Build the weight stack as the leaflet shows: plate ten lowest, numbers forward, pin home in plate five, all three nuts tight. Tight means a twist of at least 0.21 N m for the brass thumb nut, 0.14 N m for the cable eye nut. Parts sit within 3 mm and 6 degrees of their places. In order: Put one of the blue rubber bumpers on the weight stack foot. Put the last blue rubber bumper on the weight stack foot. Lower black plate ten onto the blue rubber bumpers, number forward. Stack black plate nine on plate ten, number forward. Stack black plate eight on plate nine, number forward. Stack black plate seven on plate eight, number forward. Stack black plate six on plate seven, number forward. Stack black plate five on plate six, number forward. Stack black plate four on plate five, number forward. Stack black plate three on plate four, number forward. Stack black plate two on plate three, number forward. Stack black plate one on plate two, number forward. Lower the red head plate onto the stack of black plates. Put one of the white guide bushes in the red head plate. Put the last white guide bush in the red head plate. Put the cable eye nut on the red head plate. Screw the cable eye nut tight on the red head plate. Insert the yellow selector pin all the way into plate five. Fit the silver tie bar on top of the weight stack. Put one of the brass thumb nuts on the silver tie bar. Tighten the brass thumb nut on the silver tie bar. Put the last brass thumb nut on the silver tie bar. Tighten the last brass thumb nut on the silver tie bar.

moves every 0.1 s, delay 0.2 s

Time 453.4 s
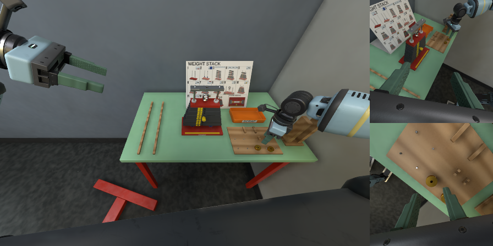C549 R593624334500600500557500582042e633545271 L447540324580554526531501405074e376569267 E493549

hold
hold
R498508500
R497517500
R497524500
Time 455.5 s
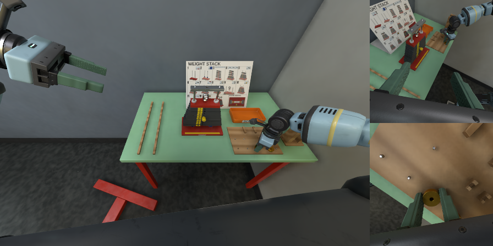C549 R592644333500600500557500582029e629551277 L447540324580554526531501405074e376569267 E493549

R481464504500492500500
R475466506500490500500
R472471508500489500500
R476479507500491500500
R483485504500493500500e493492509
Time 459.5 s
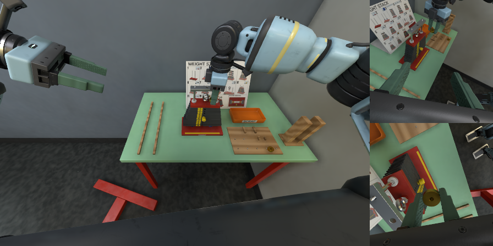C549 R526579352500600500486500401029e588530307 L447540324580554526531501405074e376569267 E493549

R483488516501466500500e475496505
R482489516500466500500e471496505
R482488517500466500500
R482487518501467500500
R481488518501469500500
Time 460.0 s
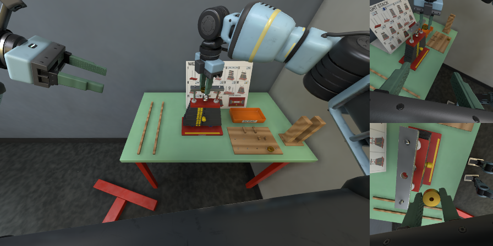C549 R517573361500600500548500412029e574528310 L447540324580554526531501405074e376569267 E493549

R484492516501476500500
R488496513501483499500
R493499508500491500500
hold
hold
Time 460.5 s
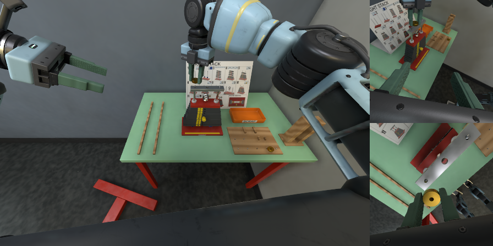C549 R508568370500600500584500446029e556526311 L447541324580554526531501405074e376569267 E493549

hold
R502505503
R504510507
R505511508
R505509507
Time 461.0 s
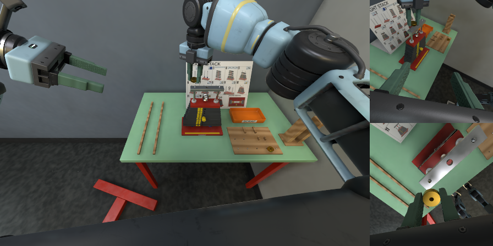C549 R508569371500600500585500448029e555527311 L447540324580554526531501405074e376569267 E493549

R503508505
R501508502
R499508501
R500507501
hold
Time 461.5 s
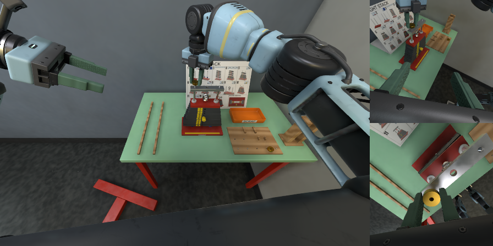C549 R510574374500600500585500448029e553530311 L447541324580554526531501405074e376569267 E493549

R500501501501500500500
hold
hold
R500500500500512500500
R500500500500526500500
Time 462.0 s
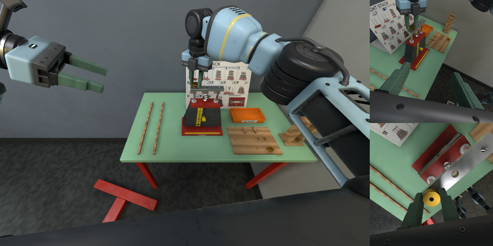C548 R510576374500600500585500448029e553531312 L447540324580554526531501405074e376569267 E493549

R500500500500540500500e500497500
R500500499500551500500
R500501499500557500500
R500501499500557500500e502498500
R500501499500557500500
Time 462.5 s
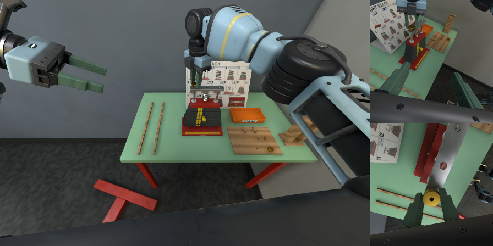C548 R510576374500600500544500410029e554530311 L447540324580554526531501405074e376569267 E493549

R499501499500558500500
R499501499500558500500
R499501500500557500500e499497499
R499501500500557500500
R499501500500558500500
